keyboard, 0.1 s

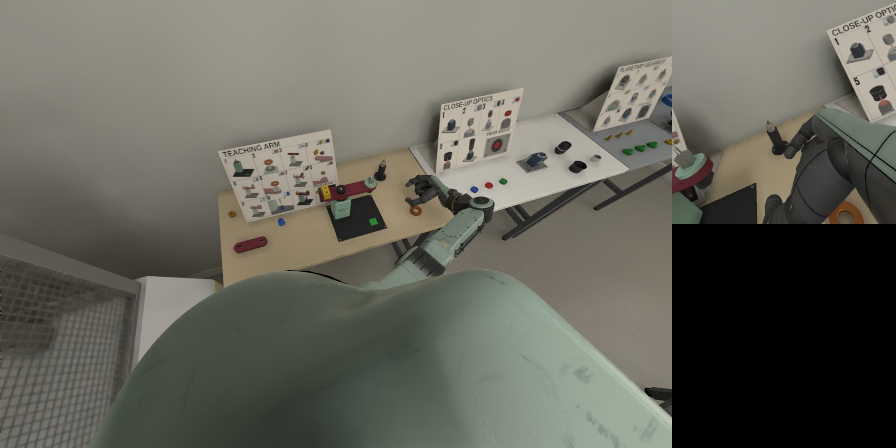R 285 707 551, -80 57 17, 22 1 98, 37, tips 21 18 139, 20 96 144, 8 53 90, -13 48 80. Base. Head -34 60. Camera 830, 0 87 50, 100 0 0

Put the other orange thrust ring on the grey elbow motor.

> d9 f7 s1 k1 e2 l3 x3 index 0 -3 -4
